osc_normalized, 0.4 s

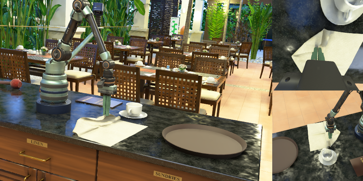R 313 -22 45, 2 0 -100, 100 -5 2, 2. Camera 968 -1354 492, -35 91 -21, 92 37 8

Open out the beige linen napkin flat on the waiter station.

[-0.020, 0.013, 0.032, 0.000, 0.000, -0.085, 0.87]
